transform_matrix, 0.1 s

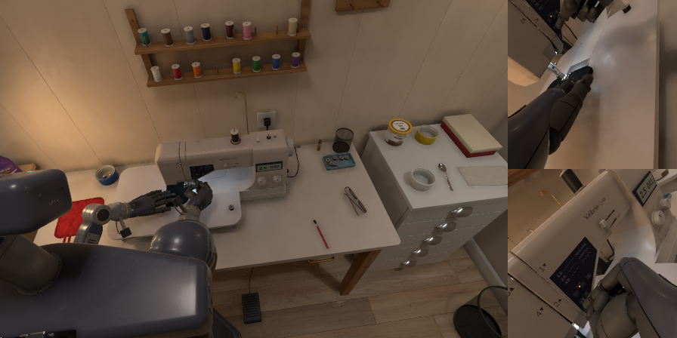R 493 -167 912, 90 36 -24, 37 -93 -1, 0, tips 21 44 80, 18 48 125, 6 43 74, -10 40 66, -22 38 60. L 436 8 796, 14 -11 -98, -58 80 -17, 29, tips 56 -104 74, 27 -143 97, 4 -153 102, -18 -145 98, -40 -123 85. Base. Camera -173 -343 1749, 64 -5 -77, -12 -99 -4
right matrix: 0.224 0.369 0.902 0.493 0.083 -0.929 0.360 -0.167 0.971 -0.006 -0.238 0.912; gripper: 0.000; thumb: 0.021 0.044 0.080; index: 0.018 0.048 0.125; middle: 0.006 0.043 0.074; ring: -0.010 0.040 0.066; little: -0.022 0.038 0.060
left matrix: -0.803 -0.579 0.141 0.436 -0.594 0.797 -0.107 0.008 -0.050 -0.170 -0.984 0.796; gripper: 0.029; thumb: 0.056 -0.104 0.074; index: 0.027 -0.143 0.097; middle: 0.004 -0.153 0.102; ring: -0.018 -0.145 0.098; little: -0.040 -0.123 0.085
base: 0.000 0.000 0.000

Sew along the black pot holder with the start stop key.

right matrix: 0.224 0.369 0.902 0.493 0.083 -0.929 0.360 -0.167 0.971 -0.006 -0.239 0.912; thumb: 0.022 0.044 0.080; index: 0.017 0.049 0.125; ring: -0.010 0.040 0.067; little: -0.022 0.039 0.059
left matrix: -0.803 -0.581 0.134 0.438 -0.594 0.798 -0.097 0.008 -0.050 -0.157 -0.986 0.795; gripper: 0.028; index: 0.026 -0.142 0.099; middle: 0.004 -0.152 0.104; little: -0.040 -0.122 0.085
